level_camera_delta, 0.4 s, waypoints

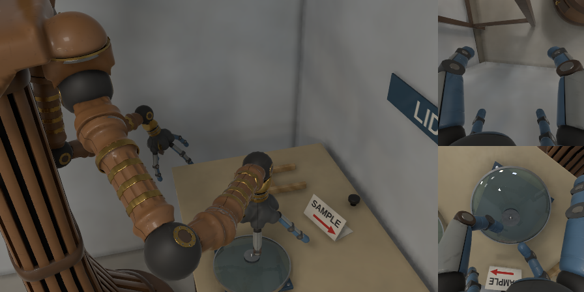R 67 1001 942, 0 100 0, 7 0 100, 50, tips 0 -35 165, 146 0 158, 0 35 164, -143 0 161. L -271 1209 1655, 33 94 8, -51 25 -82, 195, tips 0 110 179, 110 0 179, 0 -110 179, -110 0 179. Base. Camera 1911, -3 57 82, 100 5 0

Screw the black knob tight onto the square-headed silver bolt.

R503500502500498500500t500500500i499500501m500500500r496500496 L500500500500500500500 B500500500
